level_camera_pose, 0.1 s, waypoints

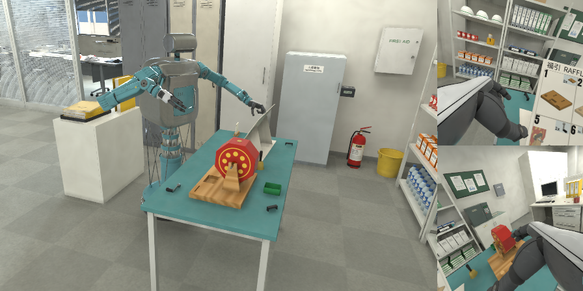R -171 403 1554, 83 53 19, 23 0 -97, 96, tips 15 -16 121, 21 110 122, 4 111 123. L 320 599 2141, 6 58 -82, -100 0 -7, 44, tips 15 -6 125, 15 -87 126, 6 -43 74. Base. Camera 756, 2 37 93, 100 -4 0
R457601638583553519523500403096t500500500i500500500m500500500 L580650785506558418400500493044t500500500i500500500m500500500 B500500500

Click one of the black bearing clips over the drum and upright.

R457601638583553520524500403096 L580650785506557418400500493044 B506562447
